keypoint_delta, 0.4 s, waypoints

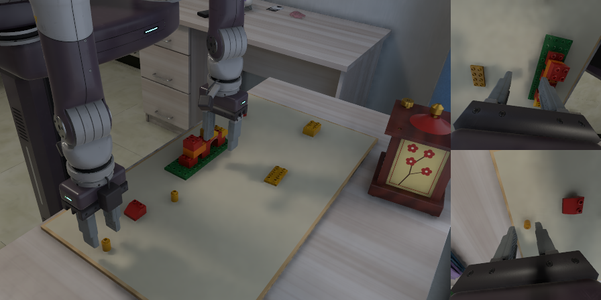R -187 526 501, 0 100 0, 57 0 82, 37. L 15 495 762, -1 100 1, -83 -1 56, 54. Base. Camera 583, 3 57 82, 100 -5 0

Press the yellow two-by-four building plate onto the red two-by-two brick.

R500500500 L626534473499500495503499502
